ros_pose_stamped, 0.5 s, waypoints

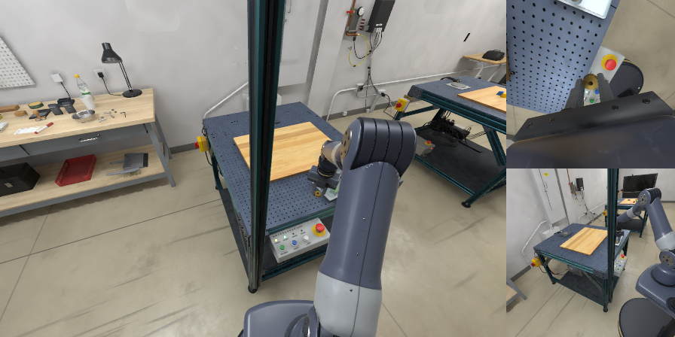R 556 -120 137, 0 1 -100, -49 -87 -1, 27. Base. Head 0 43. Camera 24 153 776, 73 0 -68, 0 -100 0
pose: {position: {x: 0.5563, y: -0.1196, z: 0.1374}, orientation: {x: -0.967, y: 0.253, z: 0.003, w: 0.006}}
gripper: {position: 0.0267}
base: {forward: 0.0000, left: 0.0000, turn_left: 0.000}
head: {pan: 0.001, tilt: 0.750}

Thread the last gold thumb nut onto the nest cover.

pose: {position: {x: 0.5566, y: -0.1200, z: 0.1370}, orientation: {x: -0.967, y: 0.253, z: 0.003, w: 0.006}}
gripper: {position: 0.0000}
base: {forward: 0.1026, left: -0.0982, turn_left: 0.173}
